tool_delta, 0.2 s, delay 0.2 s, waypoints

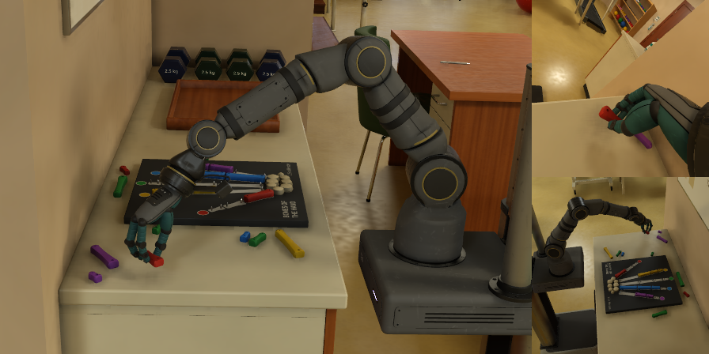R -172 618 1248, -5 100 -4, -79 -7 -61, 10, tips 12 28 105, 18 50 105, 3 52 105. Base. Camera 658, 1 35 94, 100 -4 0

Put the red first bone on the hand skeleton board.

R481464488500502477490t501513496i499492497m500497499 B500500500
